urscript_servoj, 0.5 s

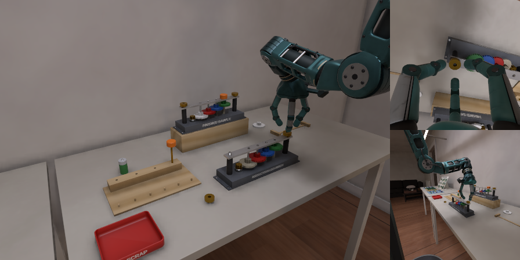R joints -2 8 94 -41 -108 -88, 412 -58 932, 0 0 -100, 20 98 0, 40, tips 0 -28 152, 25 14 153, -24 14 152. Torso joints 840. Base. Camera -151 546 1257, 83 -39 -40, -44 -90 -3
servoj([-0.0352, 0.1424, 1.6417, -0.7205, -1.8884, -1.5278])
rq_move(187)
set_thumb([0.000, -0.028, 0.152])
set_index([0.025, 0.014, 0.153])
set_middle([-0.024, 0.014, 0.152])
set_torso([0.840])
set_base([0.000, 0.000, 0.0000])

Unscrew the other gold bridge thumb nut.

servoj([-0.0353, 0.1512, 1.6052, -0.7134, -1.9002, -1.4692])
rq_move(200)
set_thumb([0.000, -0.024, 0.151])
set_index([0.018, 0.010, 0.150])
set_middle([-0.019, 0.011, 0.151])
set_base([0.000, 0.000, -0.0003])
